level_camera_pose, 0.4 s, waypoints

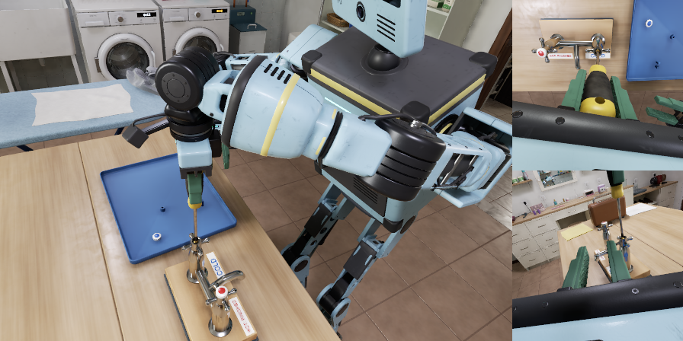R -46 473 605, 16 8 -98, -99 0 -16, 26. L -75 405 438, 0 100 0, -25 0 97, 32. Base. Camera 1563, 5 63 78, 100 -9 0
R488618401516508402401500484026 L481601359500600500475500597032 B500500500

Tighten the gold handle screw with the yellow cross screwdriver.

R489618401 L481600360500600500432500573000
